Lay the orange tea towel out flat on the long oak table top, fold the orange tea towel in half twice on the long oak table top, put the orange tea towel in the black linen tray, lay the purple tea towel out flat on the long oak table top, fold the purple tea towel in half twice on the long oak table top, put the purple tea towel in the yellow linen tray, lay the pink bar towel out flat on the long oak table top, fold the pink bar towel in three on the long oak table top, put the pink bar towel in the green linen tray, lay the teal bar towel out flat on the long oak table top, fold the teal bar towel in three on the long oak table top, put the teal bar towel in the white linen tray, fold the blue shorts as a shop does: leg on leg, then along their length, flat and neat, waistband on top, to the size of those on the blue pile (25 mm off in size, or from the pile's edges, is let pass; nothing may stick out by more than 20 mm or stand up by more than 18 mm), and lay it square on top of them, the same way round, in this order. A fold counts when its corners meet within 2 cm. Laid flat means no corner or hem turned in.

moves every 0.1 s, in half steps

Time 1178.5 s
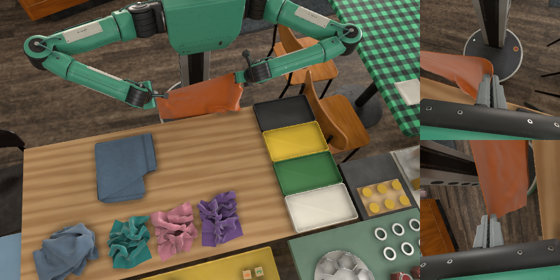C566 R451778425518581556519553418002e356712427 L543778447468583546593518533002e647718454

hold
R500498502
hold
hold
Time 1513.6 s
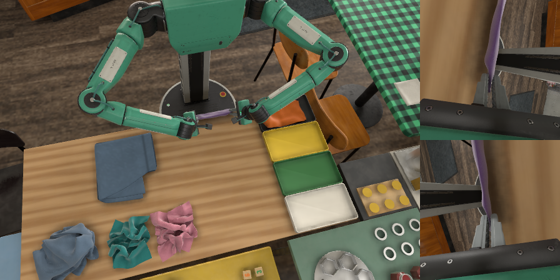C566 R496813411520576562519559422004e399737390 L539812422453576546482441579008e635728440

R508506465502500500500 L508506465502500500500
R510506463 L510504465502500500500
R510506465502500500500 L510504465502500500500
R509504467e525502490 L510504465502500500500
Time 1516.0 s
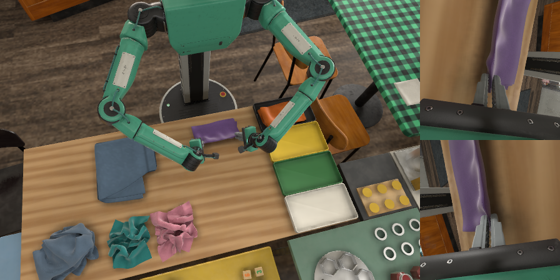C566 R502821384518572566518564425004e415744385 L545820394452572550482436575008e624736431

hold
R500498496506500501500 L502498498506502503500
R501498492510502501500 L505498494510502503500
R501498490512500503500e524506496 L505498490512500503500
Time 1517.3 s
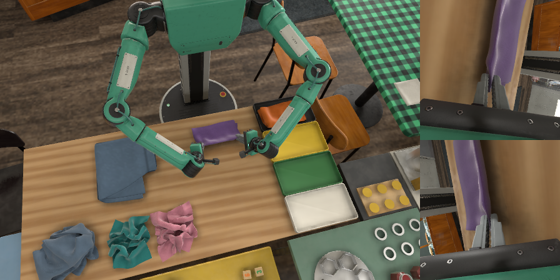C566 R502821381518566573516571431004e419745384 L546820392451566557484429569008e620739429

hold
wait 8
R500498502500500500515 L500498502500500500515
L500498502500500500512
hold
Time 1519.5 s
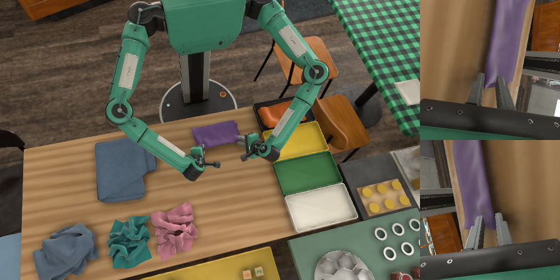C566 R503820377518566573516571431019e422745384 L547819388451566557484429569020e618739427

R506488478494500499500 L506488480496500500500
R507480475490500499500 L507478475490500497500
R507476473488500497500 L505474474488500497500
R507476475486500497500 L504474480486500497500
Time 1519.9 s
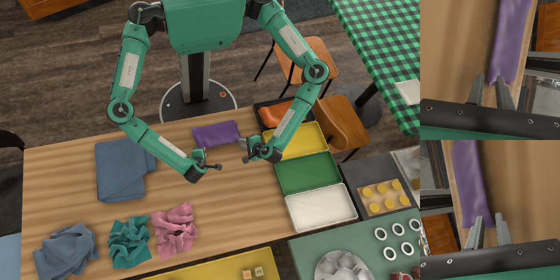C566 R505817371518570569517567428019e423743383 L549816382452570553483433573020e617737426

R501476494480500496500 L502476498478500496500
R496476518473500493500 L498476518473500493500
R493474531469500493500 L493472529469500493500
R493470531469500493500 L491472531469500493500e538450526
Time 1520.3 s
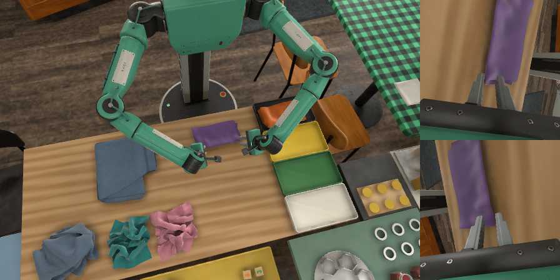C566 R505812373521581555520551416019e415736384 L548811384455581539481449584020e625729431

R491472529469500491500 L493474529469498493500
R491474529469500491500e453460511 L491474527469498493500
R491474531469500493500 L493472529469500493500
R491470531469500493500 L493470529469500493500
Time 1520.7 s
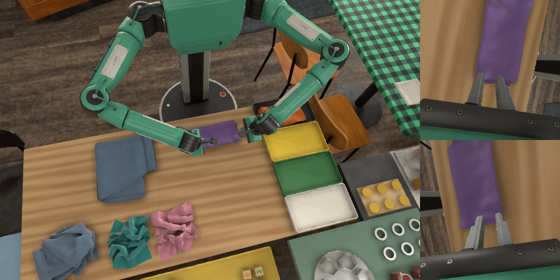C566 R503806379526590534522529407019e404727386 L546805390460590518478471593020e632718437

R493470531469500493500 L495470530469500491500
R495472528471500493500 L495472526471500493500
R496482518482500494500 L496482516482500496500
L499494508
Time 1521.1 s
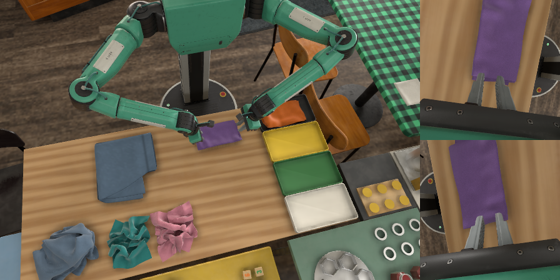C566 R502801384531594516523509403019e397721389 L546800395464593500477491597020e636709441

hold
hold
L515504510495500514500
L528510519489500525500
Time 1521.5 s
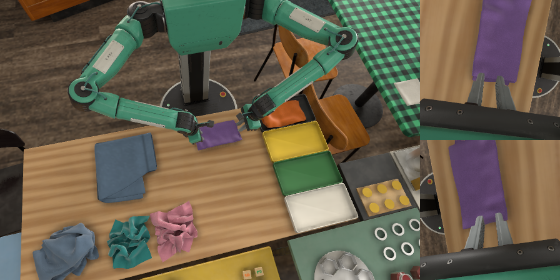C566 R501801384531594516523509403019e397721389 L546801395461592499478492597020e638711444

L538514524487498531500
L536514524487498533500
L536514520489498531500
L534512519489498531500
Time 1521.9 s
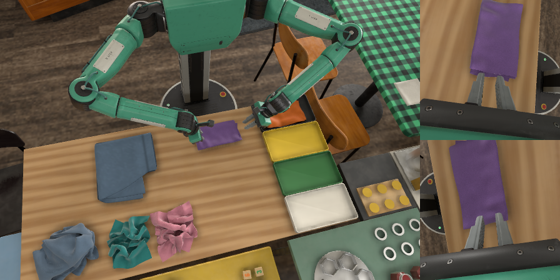C566 R502801384531594516523509403019e397721389 L554804400441580491478495597020e651722461

L534510519487498531500
R500498502 L536510520487498531500
L536510520489500531500
L532510519489500529500
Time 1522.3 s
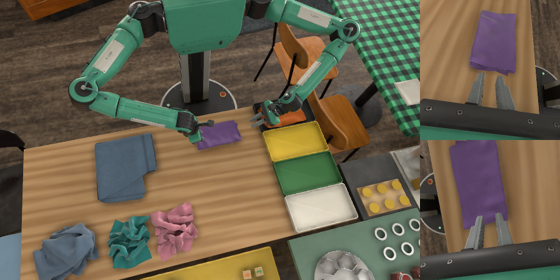C566 R502801384531594516523509403019e397721389 L562806404425564484478498597020e657734479

L521506512492498517500
hold
hold
hold
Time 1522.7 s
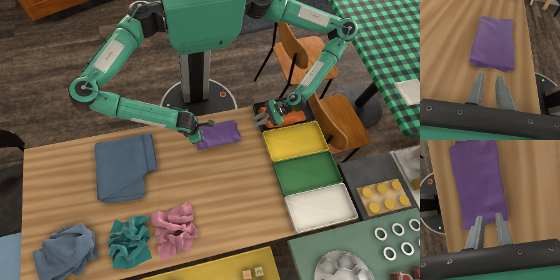C566 R502801384531594516523509403019e397721389 L565807405420557481477500597020e658738485

hold
hold
L488504503503502486530
L478508502505502472500e491460445
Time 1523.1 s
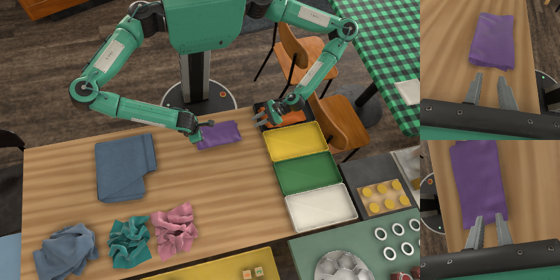C566 R502801384531594516523509403019e397721389 L564808405424562483477500597037e658737483

L472506501505502466500
L476506502508502465500
L476506504508502465500
L477508506508502465500
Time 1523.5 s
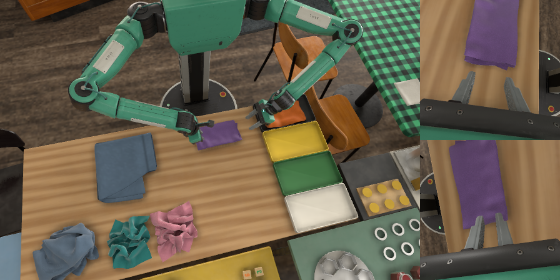C566 R502801384531594516523509403019e397722389 L558810405442580487479501598050e654725469

L478506504508502465500
L478504502508502465500
L478504502508500465500
L476504502508500465500e442462418
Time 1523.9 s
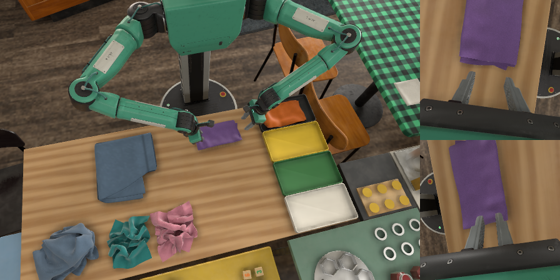C566 R502801384531594516523509403019e397722389 L554812406465593492480501598050e645716453

L478504502507502467500e436466419
L480506502505502466500
L486518503505500470500
L492530503505500474500
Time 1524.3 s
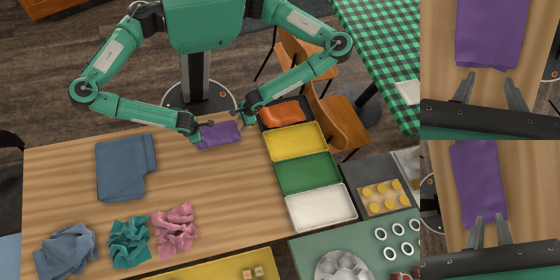C566 R502801384531594516523509403019e397721389 L550815406487599497481501598050e632711437

L494534503506500477500
L496532504506500478500
L496518504503500486500
hold
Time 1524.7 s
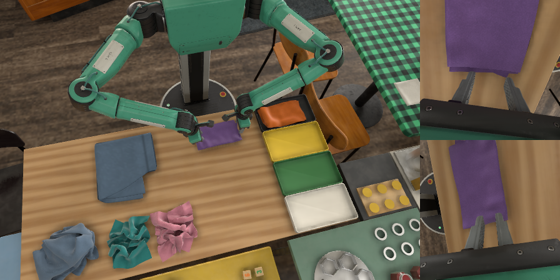C566 R502801384531594516523509403019e397721389 L549820406500600500481500598050e623712429

L502498502
hold
hold
hold
L500506500
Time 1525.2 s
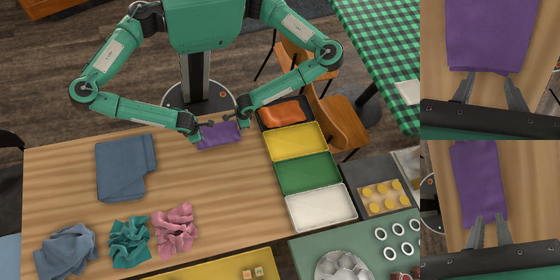C566 R502801384531594516523509403019e397721389 L549820406500600500481500598050e623712429

L502514500e506524503
L502516500e510532505
L502516498e510532505
L502514496
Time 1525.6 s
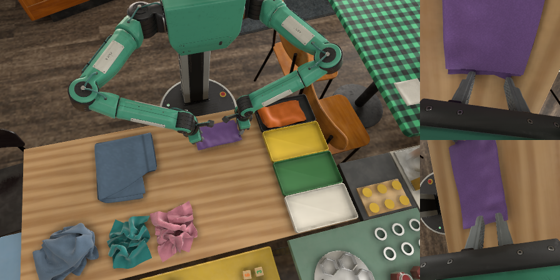C566 R502801384531594516523509403019e397721389 L550823405500600500481500598050e624718429

L502514500
hold
hold
hold
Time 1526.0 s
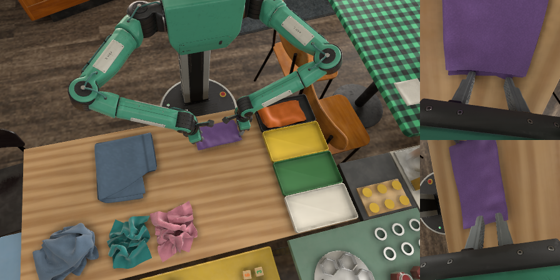C566 R502801384531594516523509403019e397721389 L550824405500600499481500598050e624719429

hold
L501506506500500500516
L501506508
L501506512
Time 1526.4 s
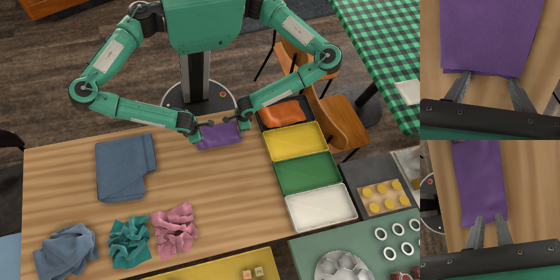C566 R502801384531594516523509403019e397721389 L550824405499600499481501598065e625719430

L501506514
hold
hold
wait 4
L501496506
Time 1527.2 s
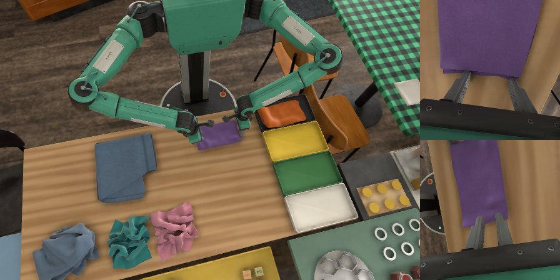C566 R502801384531594516523509403019e397721389 L550824406499600499481501598065e625719430

L503484506
L504476502
L504470502500500502500
L506466503497500512500
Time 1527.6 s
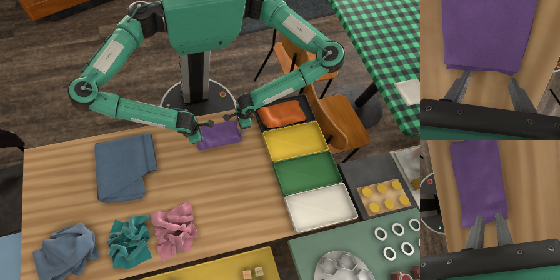C566 R502801384531594516523509403019e397721389 L550820407499600499481500598066e626716431

L510464501494500522500
L514464501493500525500
L512468503493500525500
L506480503496502516500
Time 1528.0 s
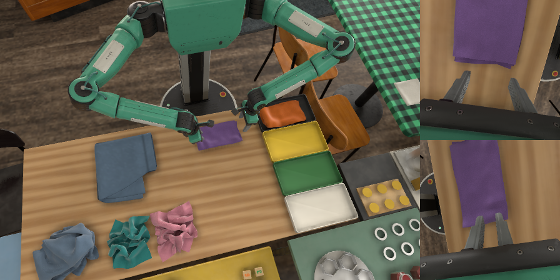C566 R502801384531594516523509403019e397721389 L553813407482598495481502598066e638715442

L502492502499500506500
hold
L500500502500500500500
hold
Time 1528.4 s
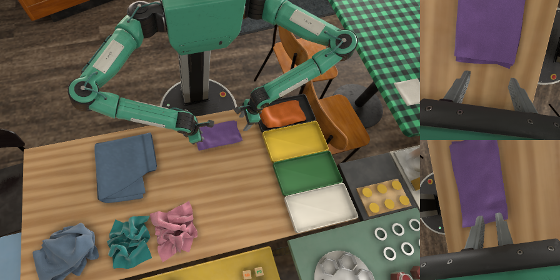C566 R502801384531594516523509403019e397721389 L553812407479598495481501598066e639715444

R501500506498500500497 L496498500500500502497
R507510515494500495500 L475486487499498512500e496502496
R512520523493500489500 L452474473496496524497e496508496
R513526527491500485497 L441468466495494530500e496514496
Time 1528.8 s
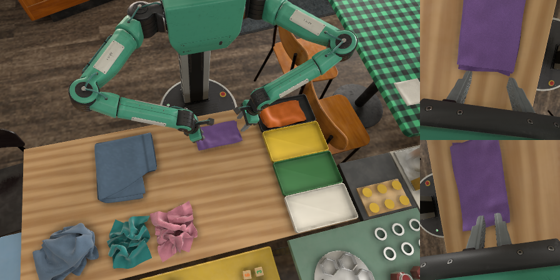C566 R503803387534593513523505403016e396723389 L548810403471595493480501598060e639716444

R513524527491500485500 L445472470495494528497
R508514521495500491497 L466482481496496518500
L488492495497500508497
R500498502500500500497 L498498502
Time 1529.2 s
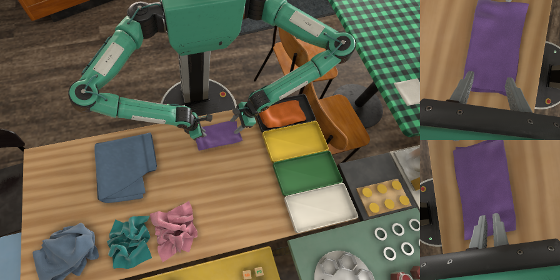C566 R505807390541591510523500403010e395726390 L540806399458590490477500597054e639718444

L500498504500500500497
R500498502500500500497
L500498502500500500497
L500500502
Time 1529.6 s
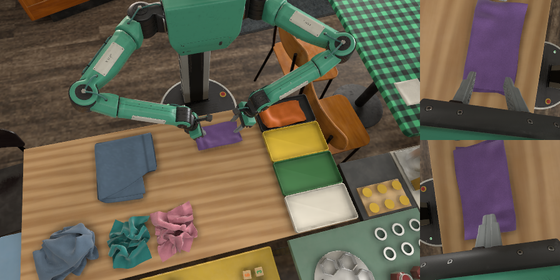C566 R505807390541591510523500403000e395726390 L540806399458590490477500597048e639718444

L500500502500500500497
hold
L500498502500500500497
B499500500
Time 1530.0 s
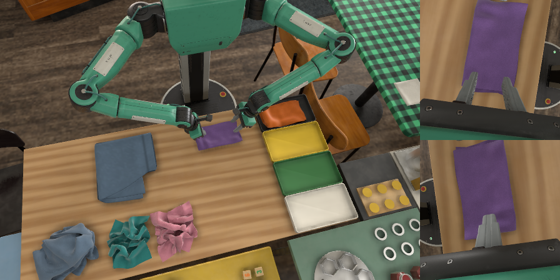C566 R505807390541591510523500403000e395726390 L540806399458590491477500597042e639718444

L500498502498500500497 B490500500
B476500500
L499496508500500500497 B461500501
B450500501
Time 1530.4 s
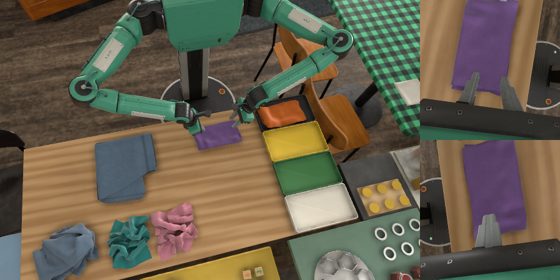C566 R503807398540591510524500403000e393726399 L539806407458590491477500597036e637718453

L497496508498500500497 B444500500
R500500500 B445500500
L500502498500500500497 B451500501
B461500501
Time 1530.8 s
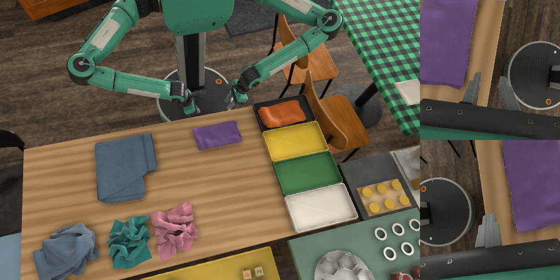C566 R497806422541591510524500403000e388726421 L533806431458590490477501597030e632718475

L502500496502500500497 B475501500
L500500498
L500502498500500500497
hold
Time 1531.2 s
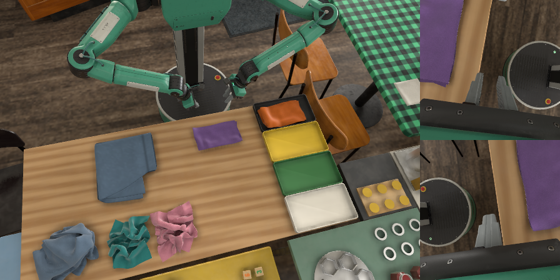C566 R497807427541591510524500403000e387727427 L532806437458590490477500597024e630719481

L500498504500500500497
hold
L499494506500500500497
hold
